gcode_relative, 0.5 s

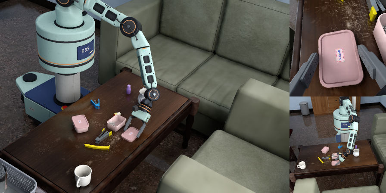R 651 -197 435, 0 -74 -68, -100 0 0, 72. Camera 1422 -1425 1696, -41 71 -58, 83 56 9

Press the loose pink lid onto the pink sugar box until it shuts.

G91 G1 X-6.5 Y0.2 Z52.6 A0.0 B0.0 C0.0 S61.9
